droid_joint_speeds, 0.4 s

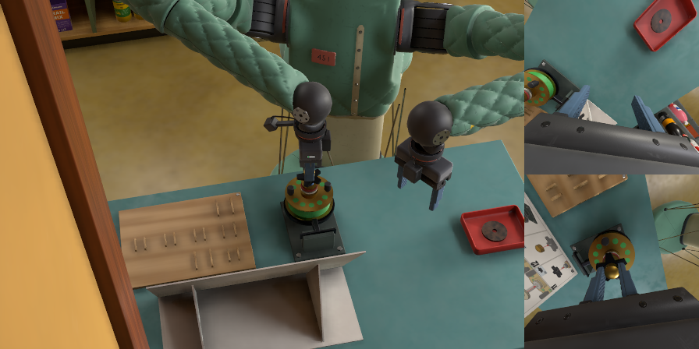R joints 139 27 -122 115 -52 71 149, 624 -27 168, 0 -1 -100, -99 -17 0, 24. L joints 127 48 -109 110 116 -91 20, 689 213 203, 0 0 -100, 61 79 0, 75. Torso joints 455. Camera 1808 104 1514, -65 -13 -75, -16 99 -4

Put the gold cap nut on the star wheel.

[-0.01, 0.00, 0.00, 0.00, 0.01, 0.00, -0.01, 0.67, 0.00, 0.00, 0.00, 0.00, 0.00, 0.00, 0.00, 0.31, 0.000]
